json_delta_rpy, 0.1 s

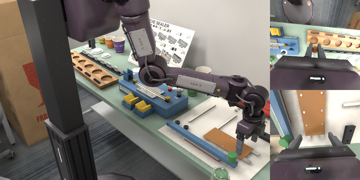R 316 -560 48, -1 0 -100, 100 -5 -1, 93. L 248 294 238, 0 0 -100, 5 100 0, 17. Base. Camera -479 -870 779, 56 65 -52, 73 -68 -6

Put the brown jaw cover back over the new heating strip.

{"right": {"position": {"x": 0.2, "y": 0.3, "z": -2.4}}, "left": {"grip": 0.00}}
